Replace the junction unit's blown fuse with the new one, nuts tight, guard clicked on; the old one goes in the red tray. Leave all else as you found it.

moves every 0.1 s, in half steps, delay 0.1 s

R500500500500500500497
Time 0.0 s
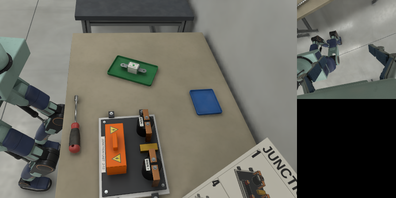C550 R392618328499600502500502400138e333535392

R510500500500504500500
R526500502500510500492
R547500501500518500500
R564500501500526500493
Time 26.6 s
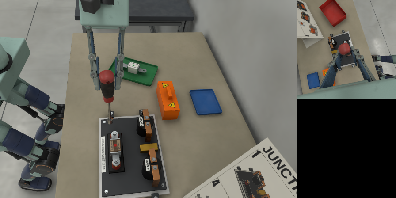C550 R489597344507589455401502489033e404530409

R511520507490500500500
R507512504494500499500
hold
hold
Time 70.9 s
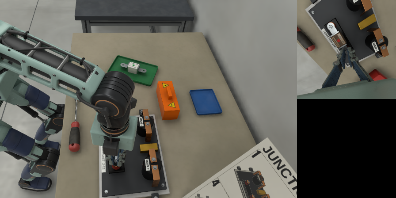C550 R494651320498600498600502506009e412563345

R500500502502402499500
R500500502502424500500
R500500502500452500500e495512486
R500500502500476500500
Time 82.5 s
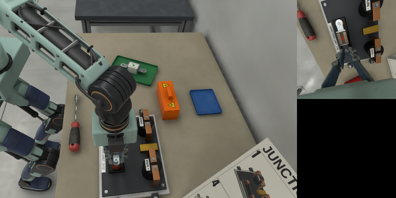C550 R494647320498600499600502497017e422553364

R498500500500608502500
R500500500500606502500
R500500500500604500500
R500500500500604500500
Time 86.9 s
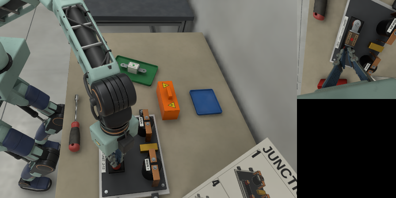C550 R494651320499600498568502573009e445565391

R500496500500400498500
R500496500500396500500
R502496500500394500500
R502496500500396498500
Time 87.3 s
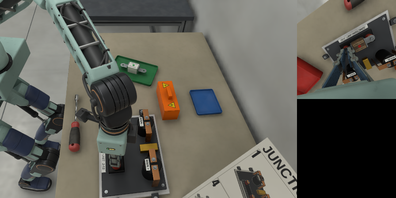C550 R494651320501600498500502600009e442561388

R500496500502394499500
R500496502502394499500
R500496502500396498500
R500498502500394500500
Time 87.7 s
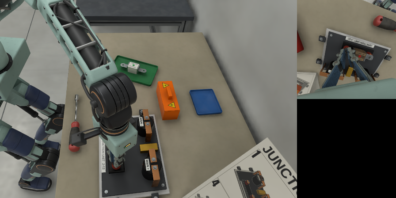C550 R495651319503600500421502561009e437557383

R500498502500396500500
R500498502500396500500
R500498502502394500500e489496485
R500498502502394500500
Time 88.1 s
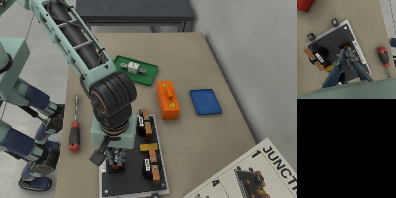C550 R495650320502600501401502487009e434556379

R500498502500394500500
R500498502500396500500
R500498502502396500500
R500498502502394500500
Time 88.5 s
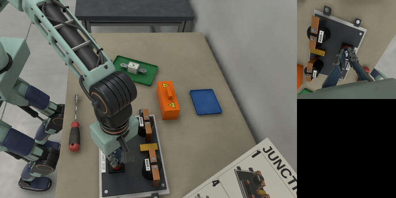C550 R495650320500600502432502426009e432554376

R500498502500392500500
R500498502500396500500
R500498502502396500500
R500498502502396500500
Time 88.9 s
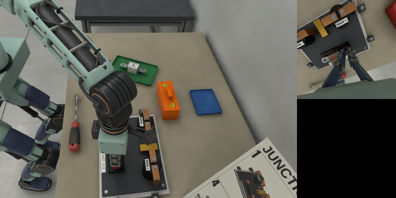C550 R495650320498600502516502401009e428554371

R500498502500394500500
R500498502500394498500
R500500500502394500500
R500500500500394500500
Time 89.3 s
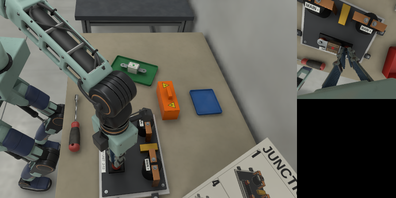C550 R494650320498600500576502435009e426553368

R500500500500396498500
R500500500500396498500
R500500500500396500500
R500500500500394500500
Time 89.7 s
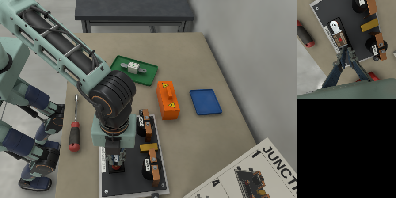C550 R494650320498600498598502519009e422554362

R500498500500414500500
R500498500500442500500
R500498500500470500500
hold
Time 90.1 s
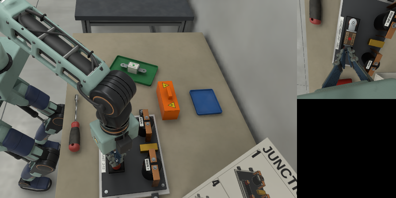C550 R494650320499600498580502560009e420555360

hold
R500498500500500500514
R500498500500500500507
hold
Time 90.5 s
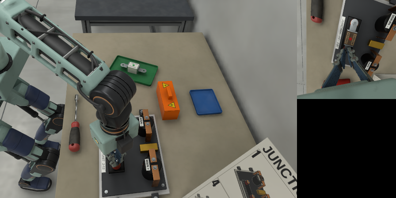C550 R494650320499600498578502562016e420555359

hold
hold
R500492500
R500480500
R502480500500512500500
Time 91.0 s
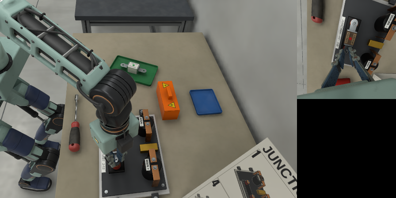C550 R494648320499600498579502562017e420554360

R502492500500528500500
R500500500502556500500
R498500500500584500500
R500500500500600500500
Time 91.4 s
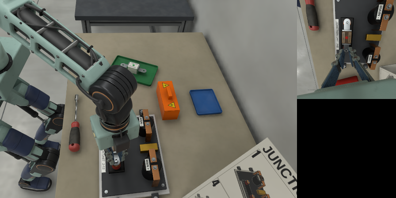C550 R494647320498600499594502535017e421554361

R502502500500606500500
R500500500500608500500
R500500500500606500500
R500500500500604500500
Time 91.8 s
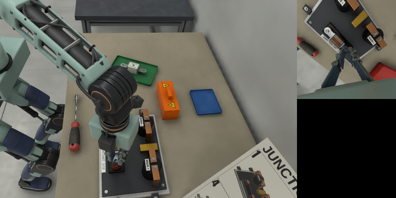C550 R494647320498600500590502457017e423553365

R500500500500604500500
R500498500500604500500
R500500500500606500500
R500500500501606502500
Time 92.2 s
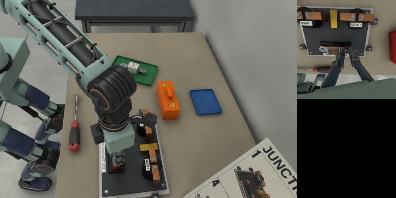C550 R495647320499600502522502403017e426553370

R500500500501604502500
R500500500500606500500
R500500500500608500500
R500500500500606500500
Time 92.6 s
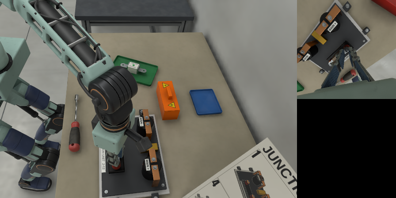C550 R495647320500600503445503416017e430553374

R500500500500604500500
R500500500500604500500
R500502500500604502500
R500502500500606502500
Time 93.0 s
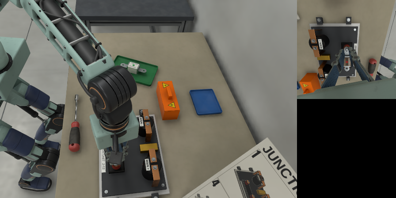C550 R495647320502600502404503471017e432554377

R500500500500606500500e519510523
R500498500500606500500
R500500500500606500500
R500500500500606500500
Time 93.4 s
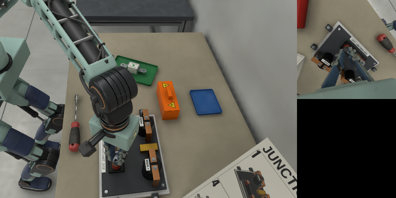C550 R495647320503600500417502556017e437557383

R498500500500606500500
R500502500500604500500
R500502500500606500500
R500500500500606502500
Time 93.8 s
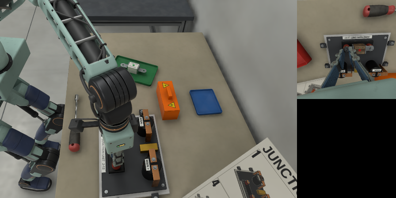C550 R495647319502600498484502599017e440559386

R500500500500604502500
R500500500500606500500
R500500500500604500500
R500500500500586500500
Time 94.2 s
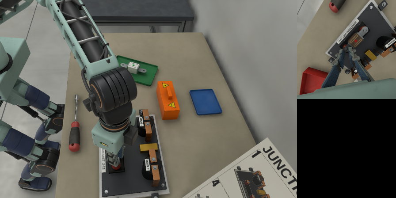C550 R494647320500600498559502581017e443562389

R502500500500556500500e513514513
R500506500500530500500
R500516502
R498518500
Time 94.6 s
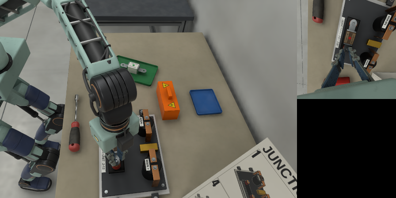C550 R494648320499600498579502561017e445564391

R500514500
hold
R500502500
hold
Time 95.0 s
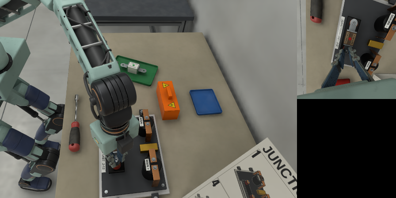C550 R494650320499600498579502562017e445565391

hold
R500500500500500500484
hold
hold
hold
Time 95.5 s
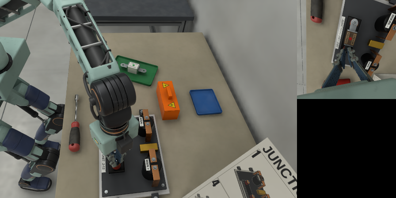C550 R494650320499600498579502562010e445565391

hold
R500498500500488500500
R500498500500472500500
R500498500500444500500
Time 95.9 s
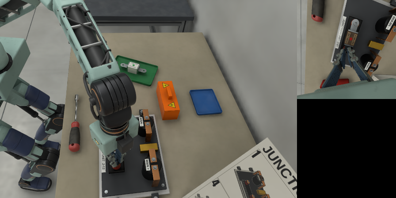C550 R494650320499600498572502569009e445564391

R500498502500416500500
R500498502500400500500
R500498500502396500500
R500498500502394500500
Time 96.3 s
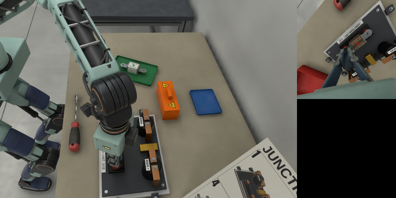C550 R494650320501600497520503598009e443562389

R500498500500394498500
R500498500500394498500
R500498500500392500500
R500498500500392500500
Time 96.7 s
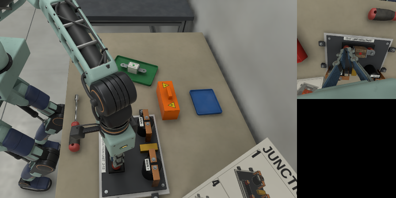C550 R495650320502600499436502577009e438558384

R500498500502394499500
R500498500502398499500
R500498502500394500500
R500498502500392500500e489494487
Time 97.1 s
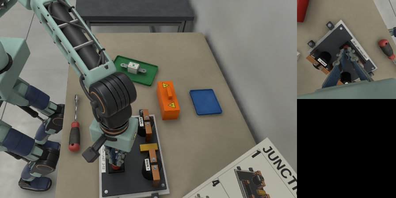C550 R495650320502600501400502506009e435556380

R500498500500396500500
R500498500500394500500
R500498500502394500500
R500498500502394500500
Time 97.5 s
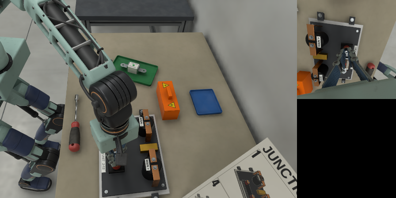C550 R495650320501600502419502441009e433555377

R500498502500394498500
R500498502500394498500
R501498502500394500500
R501498502500394500500
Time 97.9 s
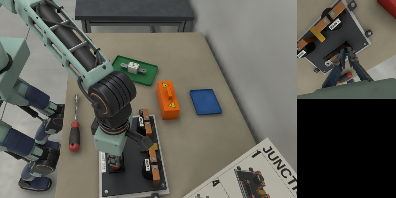C550 R495650320499600502486502401009e429554373

R500498502500394500500
R500498502500396500500
R500498502502396500500
R500500502502394500500
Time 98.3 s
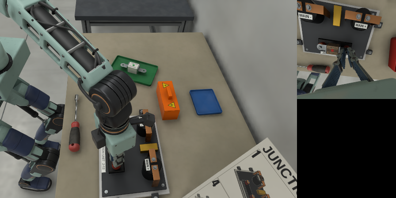C550 R494650320498600501561502421009e426553369

R500500502500392498500
R500500502500396498500
R501500502500396500500
R501500502500394500500
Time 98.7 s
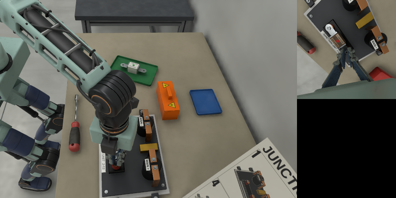C550 R494650320498600498600502499009e422554363

R500500502502394500500
R500498502502414500500
R500498502500442500500
R500498502500470498500
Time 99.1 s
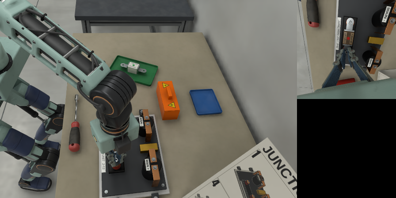C550 R494650320499600498584502555009e421555360

hold
hold
R500498502500500500514
R500498502500500500507
